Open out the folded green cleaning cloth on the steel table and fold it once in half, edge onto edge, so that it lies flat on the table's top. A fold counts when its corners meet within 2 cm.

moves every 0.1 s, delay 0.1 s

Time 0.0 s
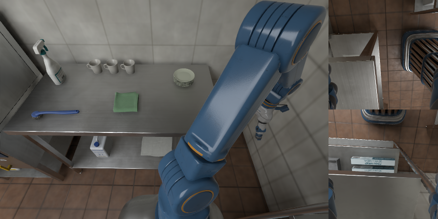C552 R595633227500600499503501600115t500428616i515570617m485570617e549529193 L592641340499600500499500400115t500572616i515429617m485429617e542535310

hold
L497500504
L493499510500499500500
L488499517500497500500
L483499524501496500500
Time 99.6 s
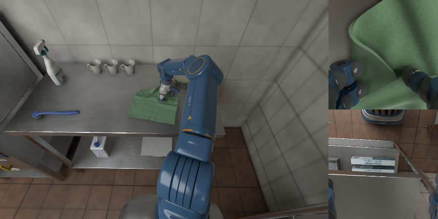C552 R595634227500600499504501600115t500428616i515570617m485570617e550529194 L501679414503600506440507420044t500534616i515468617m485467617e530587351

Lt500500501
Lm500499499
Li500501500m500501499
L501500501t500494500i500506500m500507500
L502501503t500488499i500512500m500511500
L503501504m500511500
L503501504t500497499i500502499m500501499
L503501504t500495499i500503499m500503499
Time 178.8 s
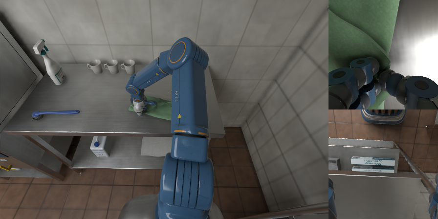C552 R595634227500600499503501600115t500428616i515570617m485570617e549529193 L464677383500599511486511402000t500506612i515487620m485487620e514572349

Li500502500m500502500
L500500500
L500499501i500502500m500502500
L500498501m500502499
L500498500i500502499
L500497500m500502500
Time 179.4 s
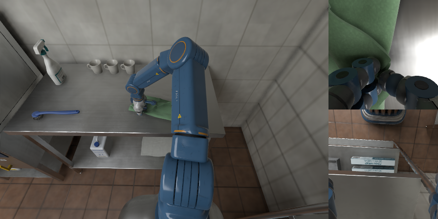C552 R595634227500600499503501600115t500428616i515570617m485570617e549529193 L464676383500599511486511402000t500506612i515487620m485489620e514571349

L500496500i500502499m500502499
L500496500i500502499
L499497500m500502499
L499496500i500502499m500502499
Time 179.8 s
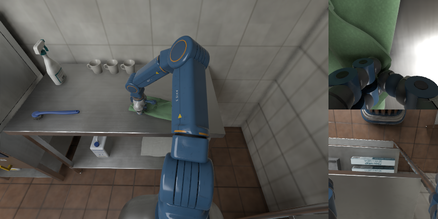C552 R595634227500600499504501600115t500428616i515570617m485570617e549529193 L464675383500599511486511402000t500505612i516488620m485490619e514570349

L500495501m500502499
L500497500i500502499
Lm500502499
Li500502499m500502499
hold
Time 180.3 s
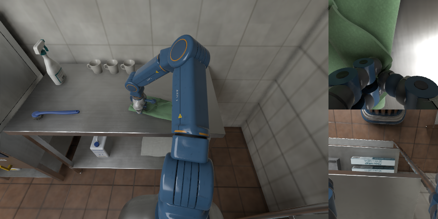C552 R595634227500600499504501600115t500428616i515570617m485570617e549529193 L464674383500599511486511402000t500505612i516489619m485492619e514569348

L500499500m500502499
L500498501i500502499
L499496502499499500500m500502499
L499494503499498500500
L498493504499497500500i499502499m500502499
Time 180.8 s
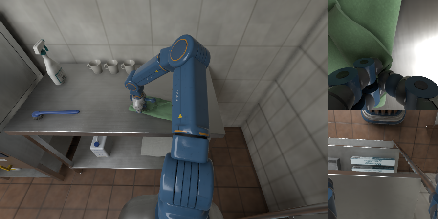C552 R595634227500600499503501600115t500428616i515570617m485570617e549529193 L464672384500600510488510401000t500505612i516490619m485492618e515569348

L498491506499497500500
L498490507498497500500m500502499
L497491507498497500500i500502499
L497492507499496500500
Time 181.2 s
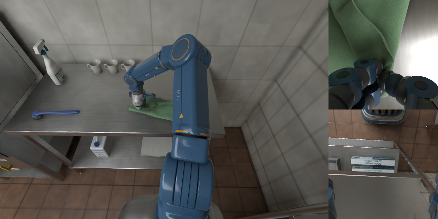C552 R595634227500600499504501600115t500428616i515570617m485570617e549529193 L463668387500600507492507401000t500505612i516490619m485492618e515569348

L497493508499495501500m500502499
L498493509498495500500i499502499
L497494510498494500500
L496494510498493500500m500502499
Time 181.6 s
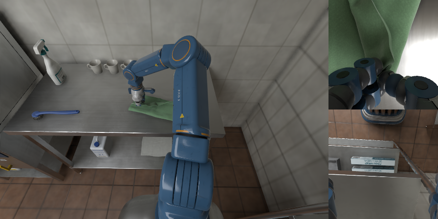C552 R595634227500600499504501600115t500428616i515570617m485570617e549529193 L462665392499600505502505400000t500505612i516490619m485493618e515571349

L497495511499494500500i499502499
L497496511499494500500
L497496509498494500500
L497497508499495500500i499502499
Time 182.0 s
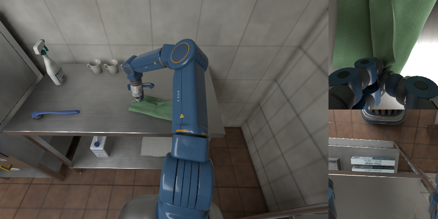C552 R595634227500600499504501600115t500428616i515570617m485570617e549529193 L461663396498600502510502401000t500505612i516491618m485493618e514574350

L498498506499497500500
L499498505499498500500
Li499502499
hold
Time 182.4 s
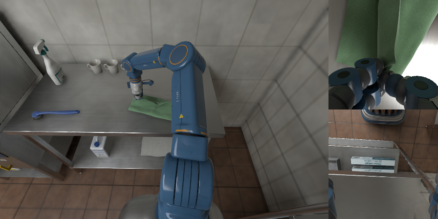C552 R595634227500600499504501600115t500428616i515570617m485570617e549529193 L460662398498600501514501401000t500505612i516491618m485493618e513576351

hold
hold
hold
hold
